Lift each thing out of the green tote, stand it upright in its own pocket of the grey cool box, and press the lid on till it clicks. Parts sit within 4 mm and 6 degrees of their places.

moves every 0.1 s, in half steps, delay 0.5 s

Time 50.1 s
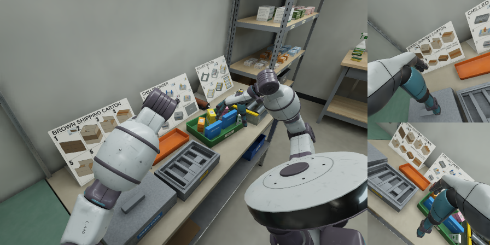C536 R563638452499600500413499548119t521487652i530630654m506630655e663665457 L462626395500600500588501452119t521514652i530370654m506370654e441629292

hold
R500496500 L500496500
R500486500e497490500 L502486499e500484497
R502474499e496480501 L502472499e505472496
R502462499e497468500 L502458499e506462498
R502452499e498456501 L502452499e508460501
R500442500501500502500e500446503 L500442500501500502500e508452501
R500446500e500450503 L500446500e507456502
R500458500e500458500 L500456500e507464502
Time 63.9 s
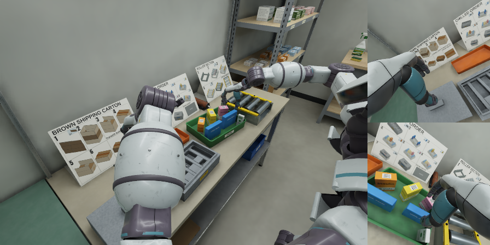C536 R577657522500600500433500574066t522514653i530600654m506602654e711600505 L464616380499600500578501437077t521491653i530393655m506395654e499599255

R498510501t500504500m500496500 L439530426i500505500m500505500
R498510501500502500500t500504500 L452524441t500496500i500506500
Rt500504500i500497500 L473514465t500496500
Rt500511498i500492499m500496499 Lt500496500
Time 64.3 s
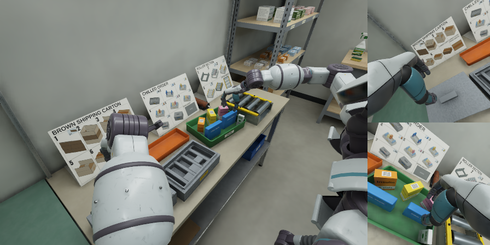C536 R576661522500600500433500574055t522519653i530594654m506596654e710601505 L449624362500600500577500436065t521486653i530400655m506401654e507602241

Rt500501500i501500500m499500500 Lt500494499i500505499m500502499
Ri500503500m500501500 Lt501489498i500508498m500504499
Lt500499500i500499500m499500500
Lt500503501m500498501
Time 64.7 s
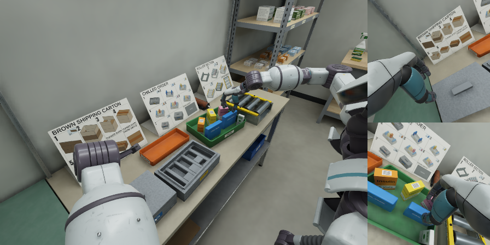C536 R576663522500600500433500575046t522524653i529591654m506591654e710602505 L437630346500600500577500436054t521481653i529406655m506407654e513603233

hold
hold
R500518497
R502536493500498500500
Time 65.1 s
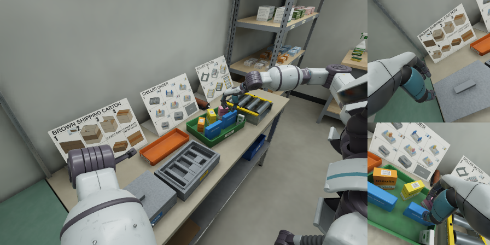C536 R576663522500600500434500575041t522528653i530589654m506590654e710602505 L436631345500600500577500436042t522473653i529412654m506409654e513603232

R503546495
R502546499t500502500i500499500m500499500
R502548499498500501500t500505500i500496500m500495500
R502544499
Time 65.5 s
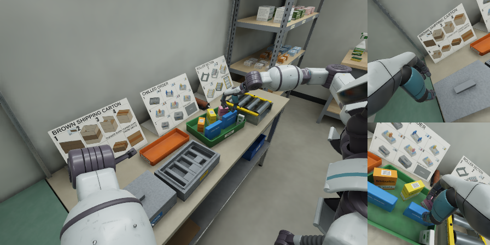C536 R576663522500600500434500575043t522526653i529590654m506590654e710602505 L436631344500600500577500436047t521476653i530408655m506408655e513603232

R500530500t500504500i500496500m500495500
R500516500t500503500i500496500m500495500
R500506500t500498500i500496500
Ri500496500m500495500
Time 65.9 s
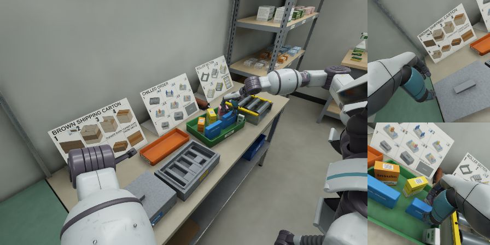C536 R576672522500600500433500574043t522526653i529590654m506590654e710604505 L436631345500600500577500436048t521476653i530408655m506408655e513603232

Ri500496500m500495500
Ri500496500m500495500
Ri500496500m500495500
Ri500496500m500495500
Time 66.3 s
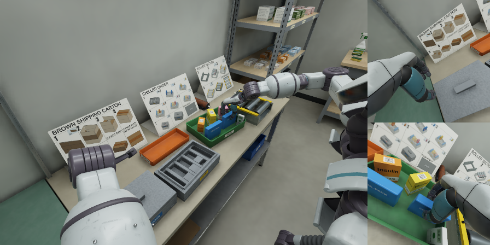C536 R576678521500600500433500574032t522531653i529585654m506584654e709605505 L436631345500600500577500436048t521476653i530408655m506408655e513603232

Ri500496500m500501500
Ri500496500
Rt500501500i500496500
R500498500t500508499i500497499m500496499
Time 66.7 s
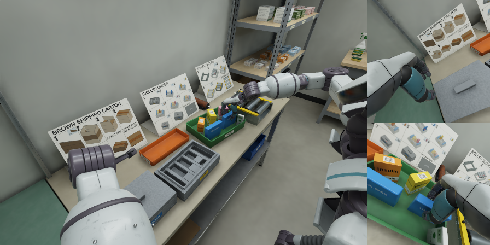C536 R576679521500600500433500574029t522529653i529580654m506578654e709606505 L436631345500600500577500436048t521476653i530408655m506408655e513603232

R500490500t502523495i500489496m500491497
R500476500t503535489i500480491m500488495
R500452500t504536487i500477490m500488495
R500430500t504537487i499476490m501486494e504478499
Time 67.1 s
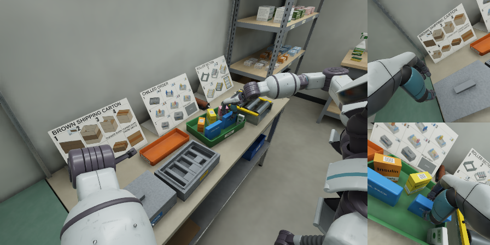C536 R576678521500600500433500574027t522529653i529576655m506577655e709605505 L436631345500600500577500436048t521476653i530408655m506408655e513603232

R499406498 Le500494500
R497394500
R498402501
R500424500
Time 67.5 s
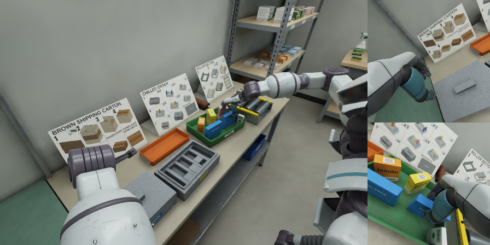C536 R576677521500600500433500574022t522532653i530574654m506575654e709605505 L436631345500600500577500436048t521476653i530408655m506408655e513603232

R500456500
hold
hold
L500500500
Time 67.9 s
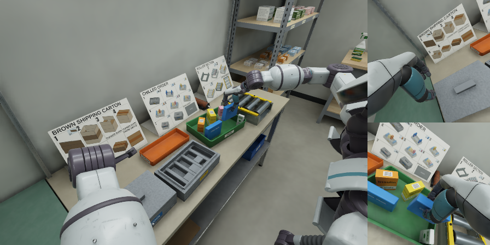C536 R576659521499600500433499574021t522532653i528574654m506574654e711600505 L436631345499600500577500436048t521476653i530408655m506408655e513602232

hold
hold
hold
hold
